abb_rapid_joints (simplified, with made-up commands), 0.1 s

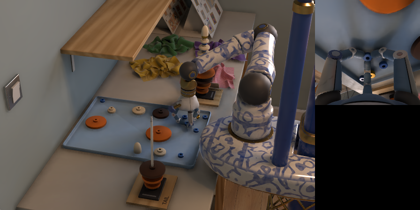R joints 92 80 73 134 -95 71 101, 336 -164 4, 0 0 -100, 50 -87 0, 18, tips 0 -17 133, 15 9 133, -15 8 133. Torso joints 517. Base. Camera -99 1492 1184, 27 -80 -54, -95 -32 -1
MoveAbsJ [92.4,80.5,73.1,133.6,-94.6,71.2,100.5], v10, fine, tool0;
g_MoveTo 17.7;
Set_thumb [0.0,-16.6,133.5];
Set_index [14.7,8.8,133.5];
Set_middle [-14.5,8.3,133.4];
Set_torso [517.0];
Set_base [0.0,0.0,0.0];

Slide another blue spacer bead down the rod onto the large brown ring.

MoveAbsJ [92.4,80.6,72.9,133.6,-94.8,71.2,100.6], v10, fine, tool0;
g_MoveTo 2.1;
Set_thumb [0.0,-13.6,129.5];
Set_index [7.7,4.8,128.5];
Set_middle [-8.6,5.3,128.4];
Set_base [0.2,0.0,0.0];
